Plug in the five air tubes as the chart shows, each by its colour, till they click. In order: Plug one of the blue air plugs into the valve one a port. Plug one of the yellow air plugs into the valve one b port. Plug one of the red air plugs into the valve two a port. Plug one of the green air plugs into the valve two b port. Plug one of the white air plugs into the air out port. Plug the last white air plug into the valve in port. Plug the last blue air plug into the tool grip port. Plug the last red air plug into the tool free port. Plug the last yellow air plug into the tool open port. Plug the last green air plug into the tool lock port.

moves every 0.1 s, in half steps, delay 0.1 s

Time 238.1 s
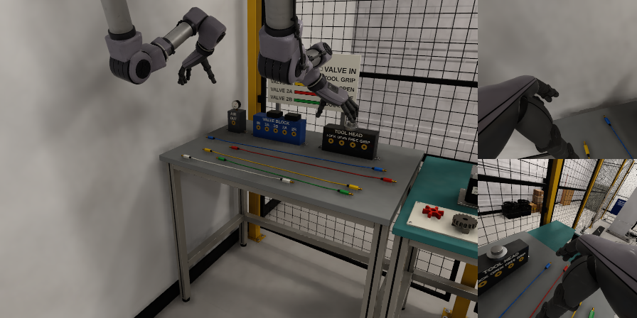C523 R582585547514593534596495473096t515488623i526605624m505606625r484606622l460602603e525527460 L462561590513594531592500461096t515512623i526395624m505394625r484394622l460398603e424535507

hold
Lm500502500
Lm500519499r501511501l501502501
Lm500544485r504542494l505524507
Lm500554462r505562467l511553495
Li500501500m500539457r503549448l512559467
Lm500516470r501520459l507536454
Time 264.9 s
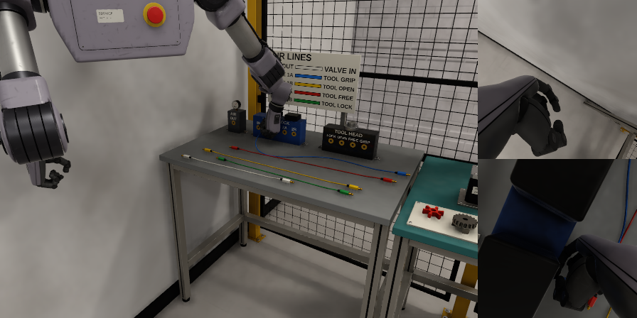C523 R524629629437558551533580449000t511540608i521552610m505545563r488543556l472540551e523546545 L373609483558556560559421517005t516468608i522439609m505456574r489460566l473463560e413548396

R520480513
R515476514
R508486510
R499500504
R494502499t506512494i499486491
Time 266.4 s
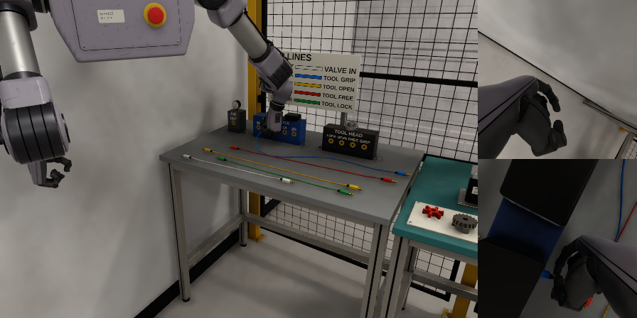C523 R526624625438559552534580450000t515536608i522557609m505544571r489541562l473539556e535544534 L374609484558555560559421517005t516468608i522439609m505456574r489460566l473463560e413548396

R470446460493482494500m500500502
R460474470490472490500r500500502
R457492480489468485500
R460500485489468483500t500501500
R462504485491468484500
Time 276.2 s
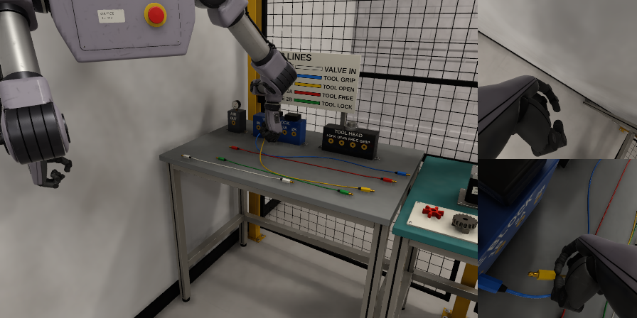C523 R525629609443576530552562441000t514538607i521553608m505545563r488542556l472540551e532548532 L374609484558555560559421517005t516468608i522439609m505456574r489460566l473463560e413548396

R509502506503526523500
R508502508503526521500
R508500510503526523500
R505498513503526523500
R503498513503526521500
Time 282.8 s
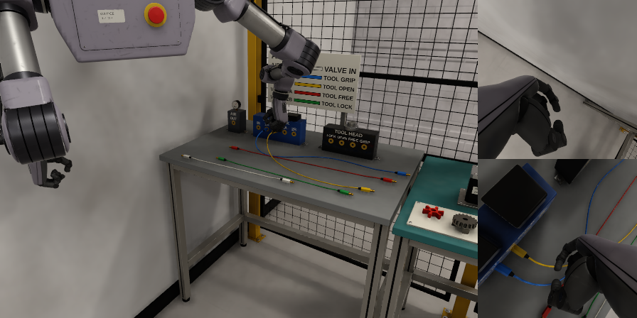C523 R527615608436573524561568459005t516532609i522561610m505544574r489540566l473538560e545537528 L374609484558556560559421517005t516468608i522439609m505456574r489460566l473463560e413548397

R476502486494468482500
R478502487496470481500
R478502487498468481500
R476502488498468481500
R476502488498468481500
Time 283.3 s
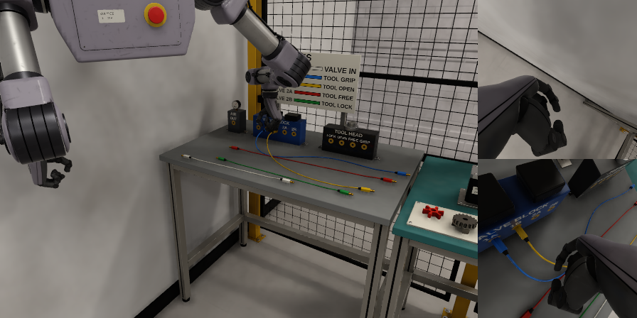C523 R522616604445584503581554478005t516532609i522561610m505544574r489540566l473538560e538545527 L374609484558556560559421517005t516468608i522439609m505456574r489460566l473463560e413548397

R476502486500468482500
R476502486502468482500
R476502486503468480500
R476502488504468481500
R476502488506468483500
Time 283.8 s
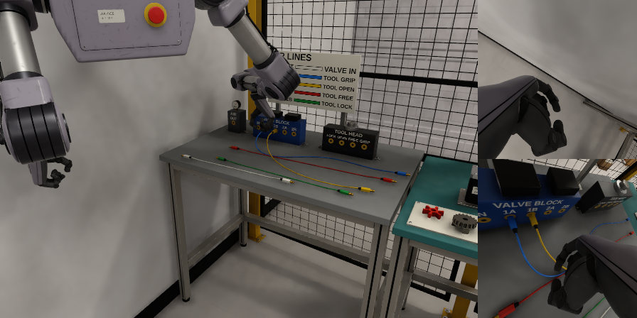C523 R516617600462592490592539505005t516532609i522561610m505544574r489540566l473538560e529555522 L374609484558556560559421517005t516468608i522439609m505456574r489460566l473463560e413548397

R478502487506468483500
R476502486508468483500
R476502486508468483500
R476502486510468484500
R476502488510468484500
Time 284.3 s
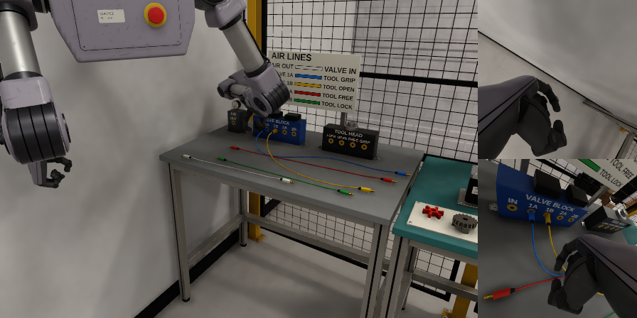C523 R511617597480597488591523534005t516532609i522561610m505544574r489540566l473538560e521562513 L374609484558556560559421517005t516468608i522439609m505456574r489460566l473463560e413548397

R476504486512468484500
R476504486512466484500
R476504486513468487500
R478502487513470489500
R482502490512474491500
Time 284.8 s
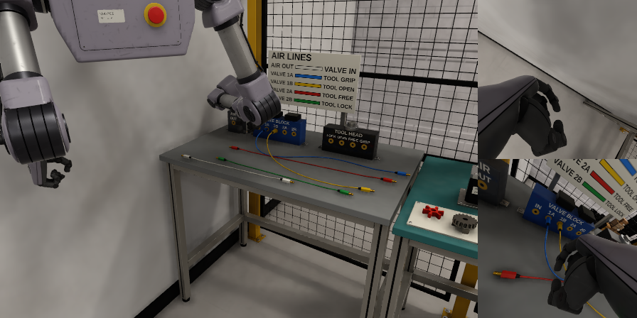C523 R506618594496600495579506561005t516532609i522561610m505544574r489540566l473538560e515566502 L374609484558556560559421517005t516468608i522439609m505456574r489460566l473463560e413548397

R487502493510482494500
R495502497505492497500
R498500500
hold
hold
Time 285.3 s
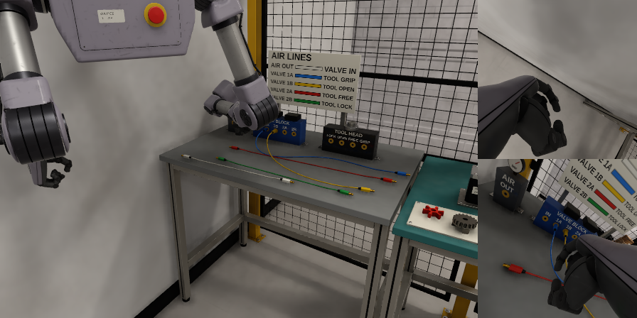C523 R504618592501600500572500570005t516532609i522561610m505544574r489540566l473538560e513567498 L374609484558556560559421517005t516468608i522439609m505456574r489460566l473463560e413548397

B504499500
B514497500
B524495500
B525495500
B515497500
hold
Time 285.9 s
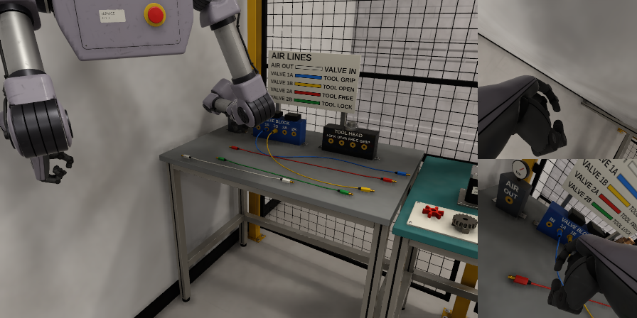C523 R501618602500600501572499570005t516532609i522561610m505544574r489540566l473538560e511567507 L371609494558555560559421516005t516468608i522439609m505456574r489460566l473463560e410548406

hold
hold
hold
hold
hold
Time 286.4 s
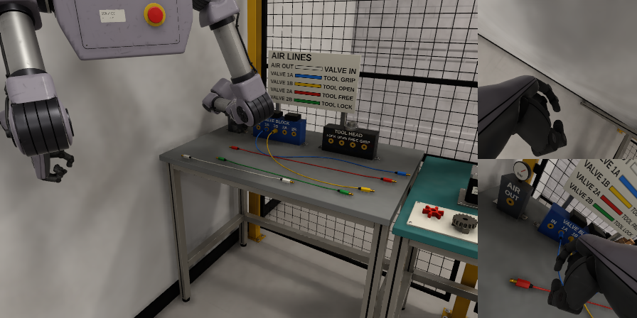C523 R501618601500600500572500570005t516532609i522561610m505544574r489540566l473538560e511567506 L372609493558556560559421517005t516468608i522439609m505456574r489460566l473463560e410548405

R498518502
R493538505
R490558508500498500500
R490568510
R492566506
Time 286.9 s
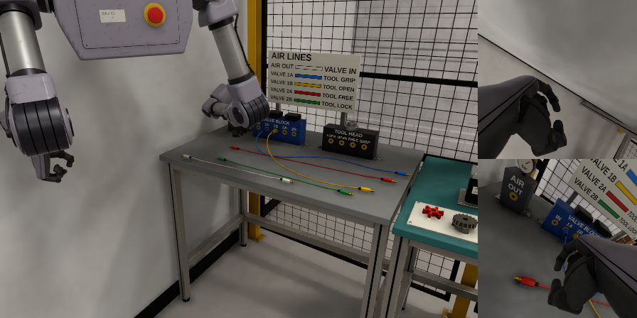C523 R500627602500600500571500570005t516532609i522561610m505544574r489540566l473538560e505569507 L371609493558556560559421517005t516468608i522439609m505456574r489460566l473463560e411548405

R493554505
R498544502
R500536500
R500520500
hold
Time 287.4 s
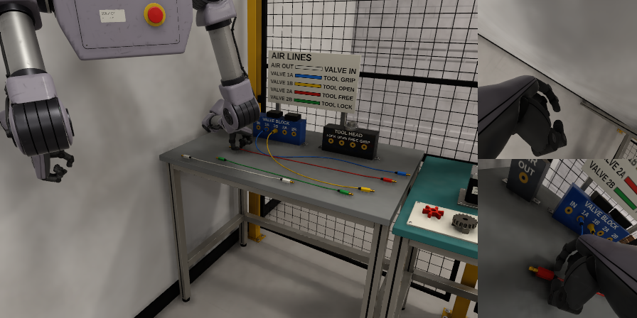C523 R499640603500600500571500570005t516532608i522561610m505544574r489540566l473538560e501570509 L372609493558556560559421517005t516468608i522439609m505456574r489460566l473463560e411548405

R500502498
Ri500501500
Rt500501500i500498500
Rt500504500i500495500
hold
Rt500504500i500495500
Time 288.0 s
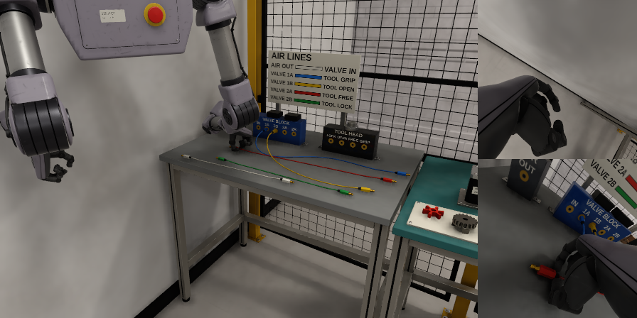C523 R499640603500600500571500570001t516535608i522557609m505544574r489540566l473538560e501570509 L372609493558556560559421517005t516468608i522439609m505456574r489460566l473463560e410548405

Rt500503500i500495500
Rt500500499i500499499
Rt501504497i500495496m500500498r500500498l500500498
Rt501509495i499492494m500500497r500500497
Rt501510495i499491494m500500497r500500497l500500497
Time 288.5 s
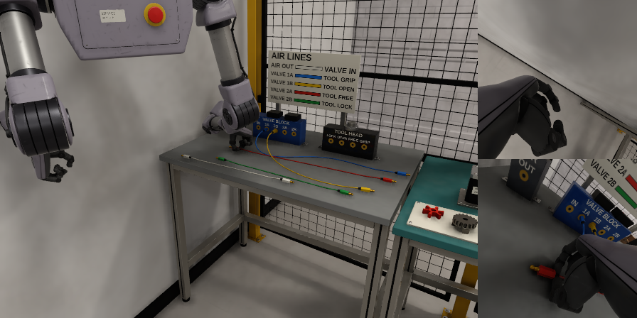C523 R499640603500600500571500570000t516537607i522554608m505544573r489540565l473538559e501570509 L372609493558556560559421517005t516468608i522439609m505456574r489460566l473463560e410548405

Ri499491495m500500497r500500497
R500496502t502510496i499491495m500500497r500500497l500500498
R500478500m500500497r500500497l500500498
R500458500500500502500i499491495m500500497r500500497l500500498
R508446500497508503500i499490495m500500497r500501497l500500498
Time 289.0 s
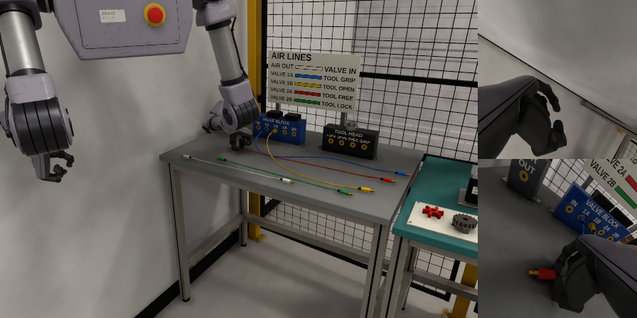C523 R499637603500600500571500570000t514538607i521553608m505544568r489540560l473538555e502570508 L371609493558556560559421517005t516468608i522439609m505456574r489460566l473463560e410548405

R516444502495518505500
R526456502493528505500t503510495m500500497r500501498l500501498
R531474499492532506500
R533488499492534508500
R533494499491534510500t503511495i499490494m500501498r500501499l500501499
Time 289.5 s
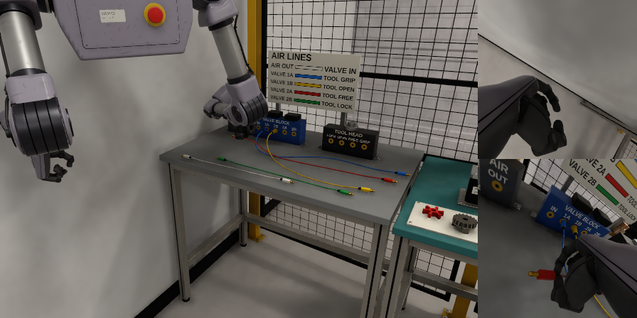C523 R504627603495600496584507554000t514538607i521553609m505544564r488541557l473539552e509567513 L371609493558555560559421517005t516468608i522439609m505456574r489460566l473463560e410548405

R533496499491534510500
R533496499491536510500
R533494499494534509500
R533494499494534509500
R533494497495534511500
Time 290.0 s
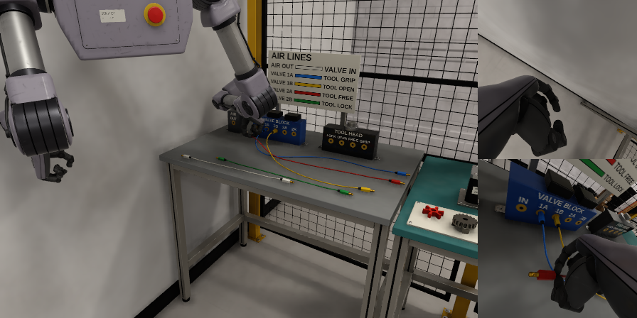C523 R512625602483598493595518524000t514538607i521553609m505545562r488542556l472540552e517563521 L371609493558555560559421517005t516468608i522439609m505456574r489460566l473463560e410548405

R533494499495534511500
R533494499495534511500
R533494499497534512500
R533496499499534512500
R533500499499534512500
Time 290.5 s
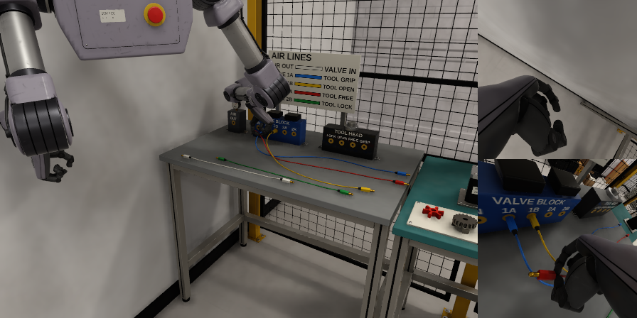C523 R521624602472596497596528493000t514538607i521553609m505545562r488542556l472540552e528555526 L372609493558555560559421517005t516468608i522439609m505456574r489460566l473463560e410548405

R535506500499534512500
R537512498499532512500
R531516499500526510500
R521514499501518506500
R510508500502510502500
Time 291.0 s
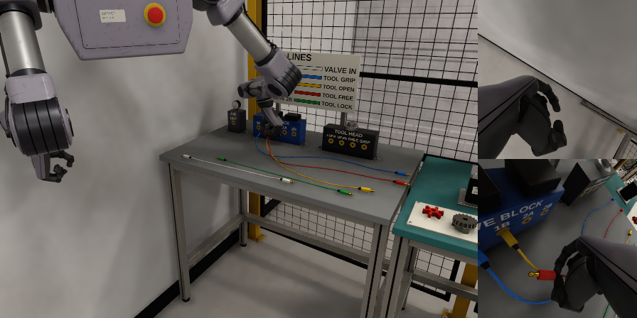C523 R529626602462592506587538467000t514538607i521553609m505545562r488542556l472540552e534549528 L372609493558555560559421517005t516468608i522439609m505456574r489460566l473463560e410548405

hold
hold
hold
R507504497500510510500
R513508497502522519500
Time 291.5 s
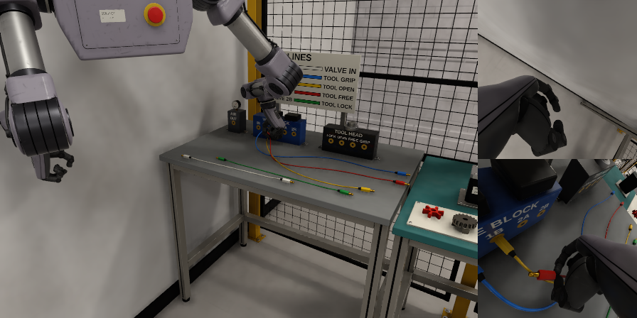C523 R529627602460591509584541463000t514538607i521553609m505545562r488542556l472540552e536548529 L371609493558556560559421517005t516468608i522439609m505456574r489460566l473463560e410548405

R519508496501526523500
R517506498501526523500
R515504499503526523500
R514504501503528523500
R514504501501528523500
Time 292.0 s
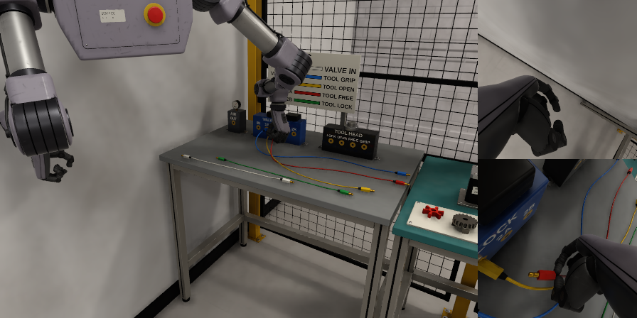C523 R533629603446581522562556446000t514538607i521553609m505545562r488542556l472540552e543540530 L372609493558555560559421517005t516468608i522439609m505456574r489460566l473463560e410548405

R512502503500526525500
R509502504503526523500
R511500507503526523500
R508500508503528523500
R508498512501526523500
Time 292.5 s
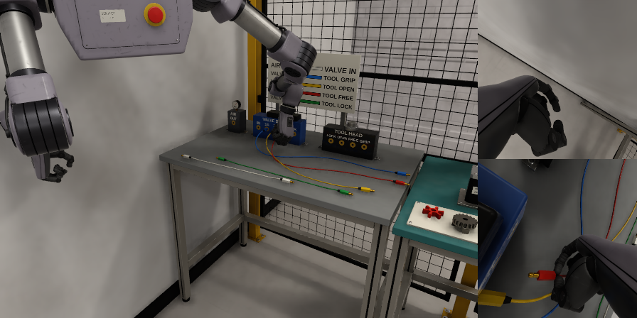C523 R535629605437568538534568435000t514538607i521553609m505545562r488542556l472540552e546535532 L372609493558556560559421517005t516468608i522439609m505456574r489460566l473463560e410548405

R505498513501526523500
R503498513501524521500
R501498506501516513500
R500500502
hold
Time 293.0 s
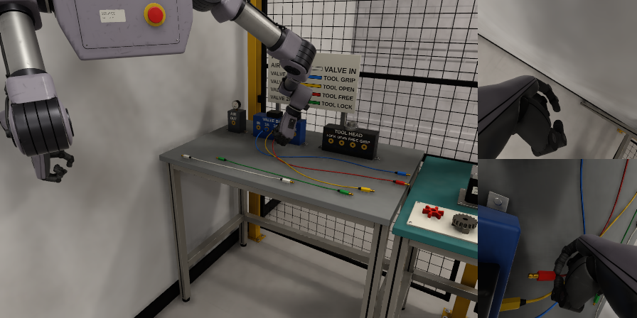C523 R536628608436558550512572432000t514538607i521553609m505545562r488542556l472540552e545535534 L372609493558556560559421517005t516468608i522439609m505456574r489460566l473463560e410548405

hold
R506500510
R512500517500498500500
R514500522
R514500520
R511500517
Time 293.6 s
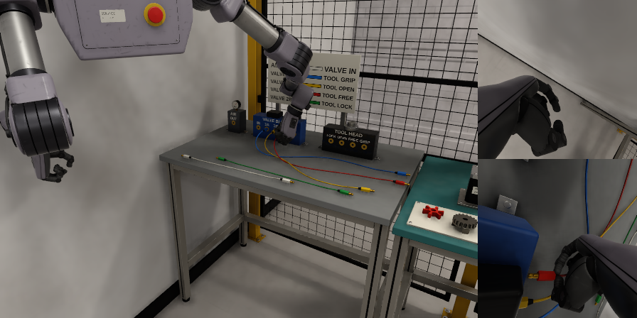C523 R538628611435558549513572432000t514538607i521553609m505545562r488542556l472540552e541537539 L372609493558556560559421517005t516468608i522439609m505456574r489460566l473463560e411548405

R509500514
R506502512
R505500507
R505500505
R505500505502500498500
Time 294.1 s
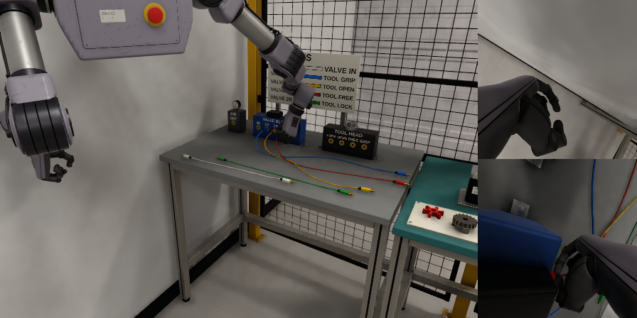C523 R540628614435558549513572432000t514538607i521553609m505545562r488542556l472540552e538539542 L371609493558556560559421517005t516468608i522439609m505456574r489460566l473463560e411548405

R505500507507494495500
R505500505515488489500
R505498505518484486500
R505496505518484486500
R506494510517484488500
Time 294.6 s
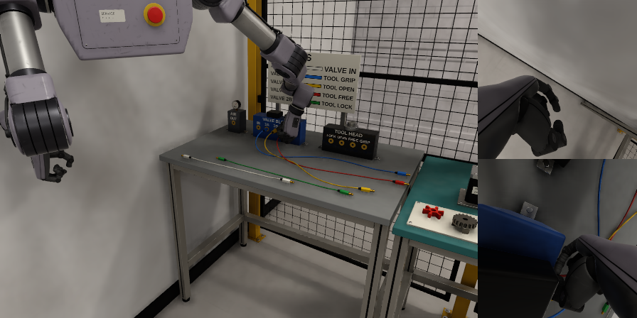C523 R541628615435558549524577441000t513539607i521553609m505545562r488542556l472540552e542538538 L371609493558556560559421517005t516468608i522439609m505456574r489460566l473463560e410548405

R508494512517486488500
R507494514
R509492516
R510488519
R512486519
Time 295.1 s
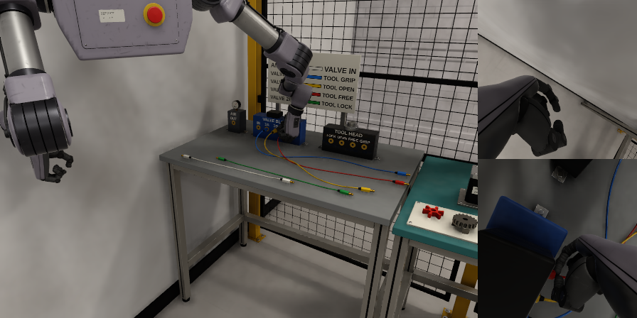C523 R541628616435558549533580449000t514539607i521553609m505545562r488542556l472540552e543537537 L371609492558556560559421517005t516468608i522439609m505456574r489460566l473463560e410548405

R512484519
R510486519502498498500
R508490518
R506494518t503510495i499487492r500501500l500501499
R507498516
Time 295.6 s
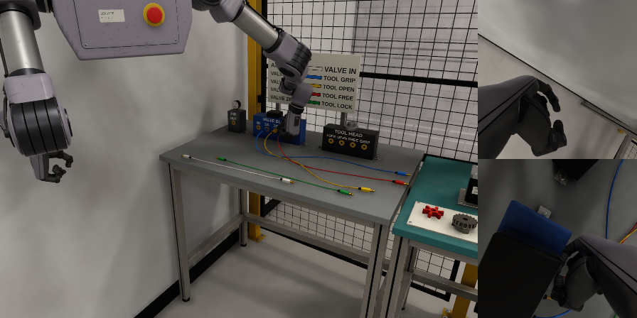C523 R542627617435558549534580450000t514540607i521554610m505545562r488542556l472540552e542537538 L371609492558556560559421517005t516468608i522439609m505456574r489460566l473463560e410548405

R509500514
R514498511
R516492512
R514486511
R511484513
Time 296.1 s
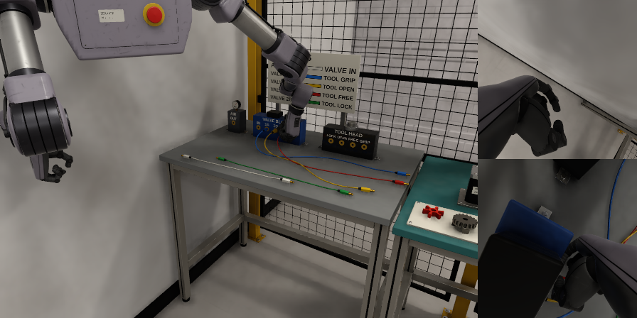C523 R542628617435558549534580450000t514539608i521553610m505545562r488543556l472541551e542537538 L371609492558556560559421517005t516468608i522439609m505456574r489460566l473463560e410548405

R506492508
R500500502
R495502495
R492502490
hold
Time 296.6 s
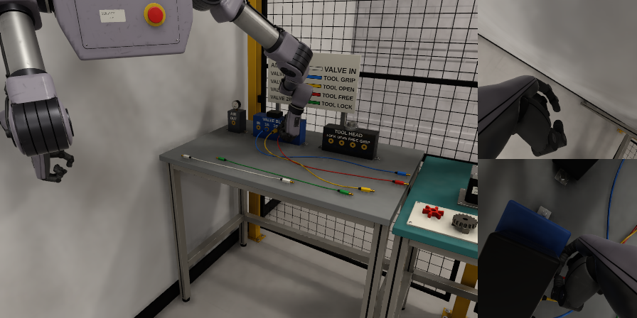C523 R542628616435558549534580451000t515539608i521553610m505545562r488543556l472541551e544536536 L372609493558555560559421517005t516468608i522439609m505456574r489460566l473463560e411548405

R494502492
hold
hold
R499504496
R503502497t501507496i499492494m500500503r500499502l500499502
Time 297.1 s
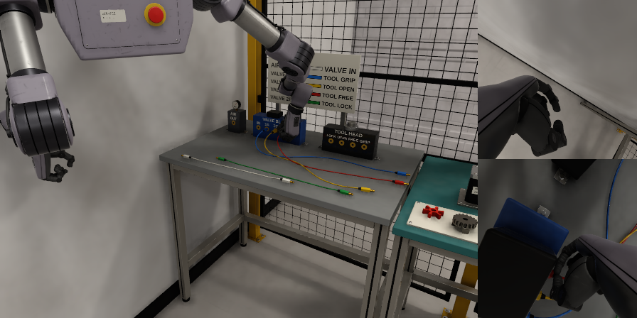C523 R542627616435558549534580451000t516539608i521553610m505545562r488543556l472541551e544536535 L372609493558555560559421517005t516468608i522439609m505456574r489460566l473463560e410548405

R511490488t500499499i500501498m500498507r500497506l500499504
R518474475t500494500i501507499m500499507r500499507l501497506
R513450462498498498500t500493501i501507500m500500506r500498507l501498506
R496434456498494498500t500494501m500500506r500499505
R473450457495486495500l500500503
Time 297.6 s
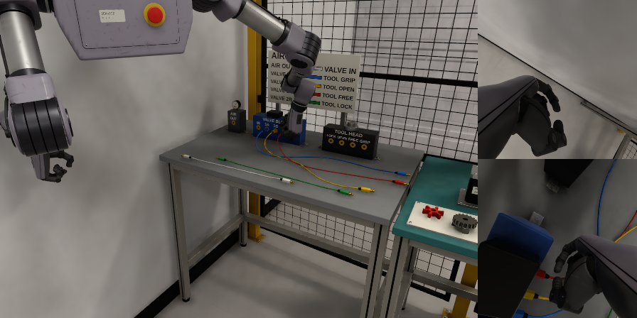C523 R544620610435559548536579451004t515533608i522560609m505544571r489540564l473537558e555518533 L372609493558555560559421517005t516468608i522439609m505456574r489460566l473463560e410548405

R459474462490476490500
R454492469489470485500
R457498474489466483500
R461502475489466483500t500501500
R460502477491468484500
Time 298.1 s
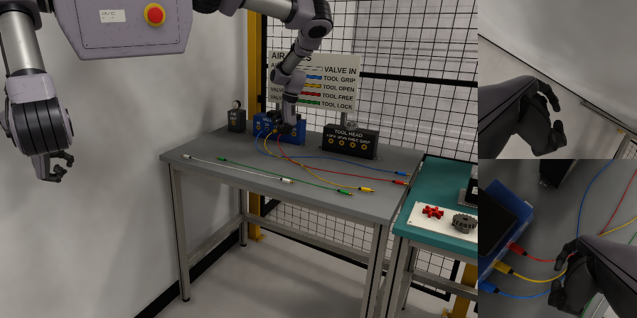C523 R534615601434570528556570456006t515531608i522561610m505543574r489540566l473538560e557510535 L372609493558556560559421517005t516468608i522439609m505456574r489460566l473463560e410548405

R460504477494470482500
R460504477496468483500
R458504476498468481500
R458504478498468481500
R458504478498468481500
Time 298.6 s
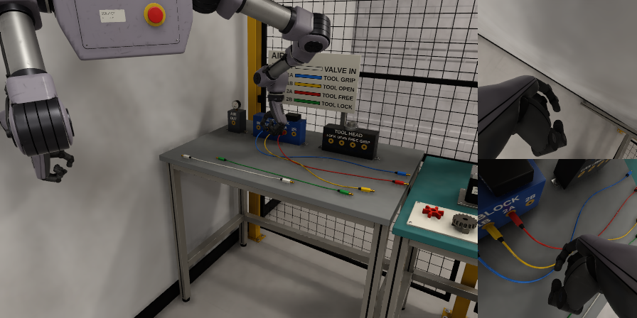C523 R524616594442581506577557473005t515532609i522561610m505543574r489540566l473538560e555523528 L372609493558556560559421517005t516468608i522439609m505456574r489460566l473463560e411548405

R460504477500470482500
R460502477502470482500
R460504477502468482500
R460504477502468482500
R458504476504468481500
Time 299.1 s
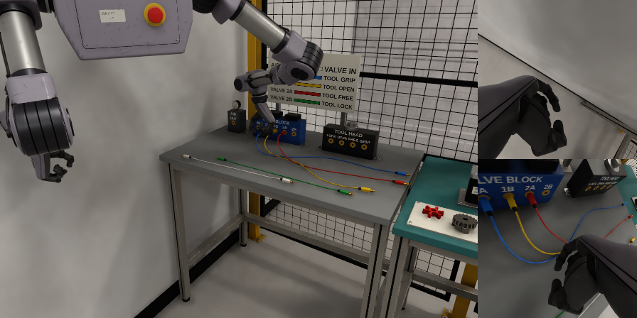C523 R514617587457590492590543498005t515532609i522561610m505543574r489540566l473538560e544543517 L372609493558556560559421517005t516468608i522439609m505456574r489460566l473463560e411548405

R458504476506468481500
R460506477506470483500
R460506477506470483500
R458506476508468481500
R456506476510468482500
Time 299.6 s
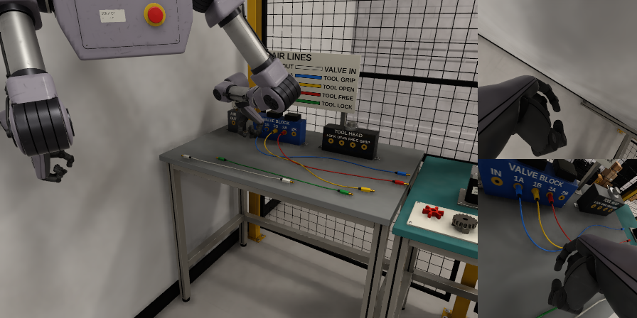C523 R505618581475596487593527526005t515532609i522561610m505543574r489540566l473538560e523561503 L372609493558556560559421517005t516468608i522439609m505456574r489460566l473463560e411548405

R459506474512468484500
R461506475512468484500
R461506475511468486500
R458504476513468487500
R460502477515470487500
